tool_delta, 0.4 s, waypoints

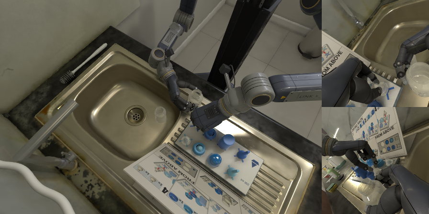R 116 622 310, 91 26 -32, -34 0 -94, 47, tips 14 12 124, 21 73 126, 4 76 125, -13 79 121, -28 74 109. L 115 605 215, -2 100 6, 95 0 31, 0, tips 15 -36 124, 16 -57 125, 7 -45 63, -10 -43 56, -22 -42 51. Base. Camera 835, -3 91 41, 100 4 0

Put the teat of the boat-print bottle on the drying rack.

R500500500500500500485t501524496i499485497m500492498r500498500l501499500 L500501509t501491497i502509497m500500500r500501500l500500500 B500500500
